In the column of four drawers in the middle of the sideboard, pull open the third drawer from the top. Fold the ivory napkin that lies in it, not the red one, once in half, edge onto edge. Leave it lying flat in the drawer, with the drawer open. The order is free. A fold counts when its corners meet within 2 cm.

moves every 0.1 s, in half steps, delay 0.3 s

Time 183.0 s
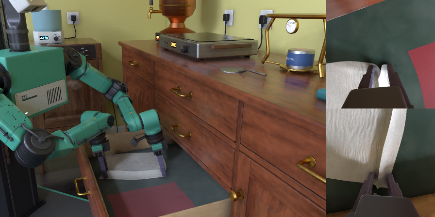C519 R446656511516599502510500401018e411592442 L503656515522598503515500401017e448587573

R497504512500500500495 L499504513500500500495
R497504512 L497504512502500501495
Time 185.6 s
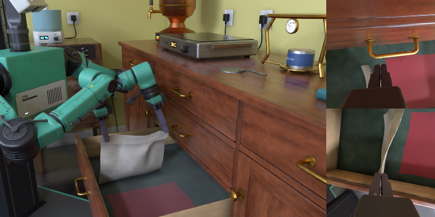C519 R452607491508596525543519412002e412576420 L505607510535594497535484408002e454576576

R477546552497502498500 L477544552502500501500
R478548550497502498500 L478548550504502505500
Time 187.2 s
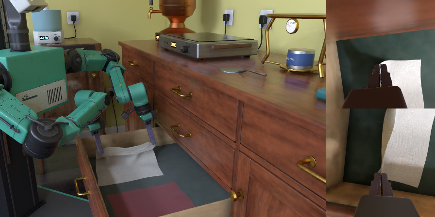C519 R440637522514598516541509409002e417585442 L492637543525597503534495406002e437557600

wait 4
R502504489498502499500 L501502487
R505510477 L505508473502502501500
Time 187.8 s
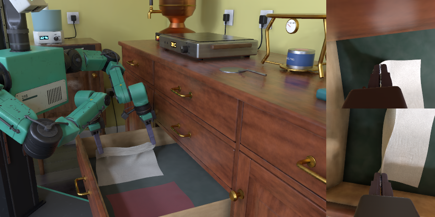C519 R440636522514598516541509409002e417585442 L492637543525597503534495406002e437557600

R508516465497504498500 L510516457503502502500
R510520454496506500500 L514520447503502502500
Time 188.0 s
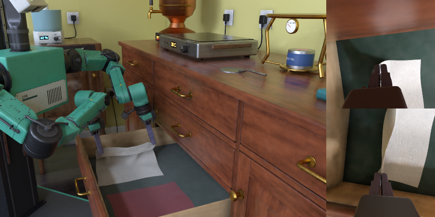C519 R440637522514598516541509409002e417585442 L492637543525597504534495406002e437557600

R510522450496506500500 L514522440503504502500e525574445
R511522448496506500500 L514522436503504502500
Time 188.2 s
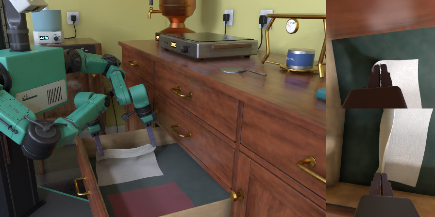C519 R440638519514598515540508409002e417585440 L493638539524597504533496406002e438562598

R511524448496506500500 L515520434503504502500
R511524448496506500500e480504468 L515520434503504502500
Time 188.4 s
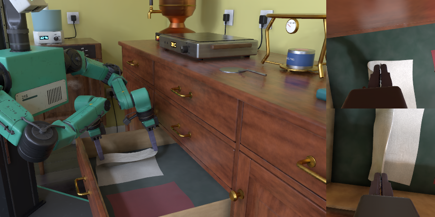C519 R442641512515598513538506408002e415585435 L495641532523597505532498405002e441575591

R511522448497506498500e479504470 L516522437503504502500
R511522453497506498500 L513522445503504502500
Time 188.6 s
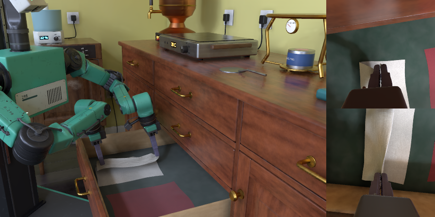C519 R443643508515598512536505407002e414585433 L496643526522597506531499405002e443579587

R506526471496504500500 L509524463
R502528489 L502528485
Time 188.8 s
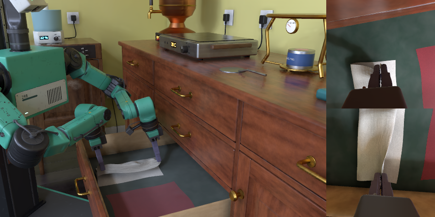C519 R445646501516598509534504406002e411585428 L499646518520598507529501404002e447586576

R497526501498502499500 L497528501500500500500
R495522508 L496524507
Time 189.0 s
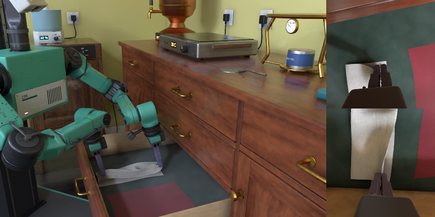C519 R446648498516598508532503405002e410585426 L500648514520598508528502404002e448587573

R495520508 L496518507
R496516507 L496516507
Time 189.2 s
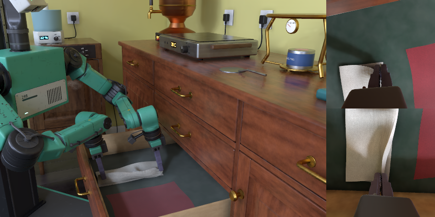C519 R446652498516598507532502405002e409586426 L500652513520598508528502404002e448589570

R497510505 L497510505
hold
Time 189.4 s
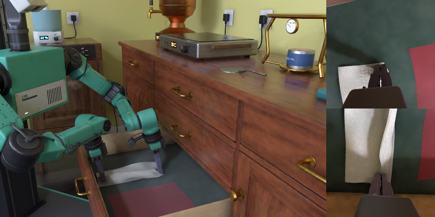C519 R446654498517598507531501405002e409587427 L499654514519598508528503404002e448589570

hold
R498500503500500500510 L497504508500500500507
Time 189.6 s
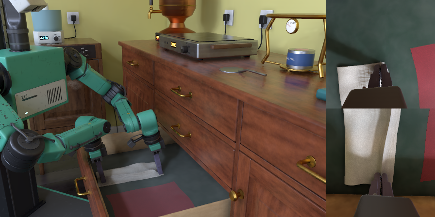C519 R445656499517598507531501405002e409587428 L499655514520598508528502404002e447589571

R496500507500500500515 L495504511500500500515
R496502510 L497504512
R496500510500500500509 L496500510500500500509
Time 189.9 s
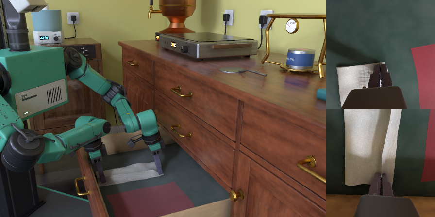C519 R445656499517598507531501405002e409588428 L499655514520598508528502404002e447589571

R496500510 L495500511
R496500510502500501508 L495500511502500501508
